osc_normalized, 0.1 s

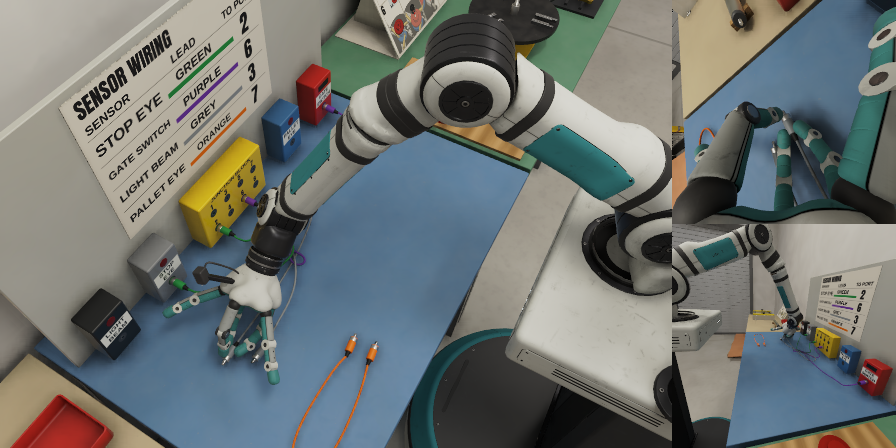R 568 377 38, 0 76 -65, 0 -65 -76, 21, tips 0 -16 146, 113 -36 129, 12 16 148, -11 16 148, -106 -34 135. Base. Camera 207 618 958, 30 -49 -82, -86 -51 -1

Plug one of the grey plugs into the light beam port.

[0.004, 0.069, 0.009, 0.000, 0.000, 0.000, 0.93, 0.000, 0.000, 0.000, 0.000, 0.000, 0.000, 0.000, 0.000, 0.000, 0.000, 0.000, 0.000, 0.000, 0.000, 0.000, 0.000, 0.000, 0.000]
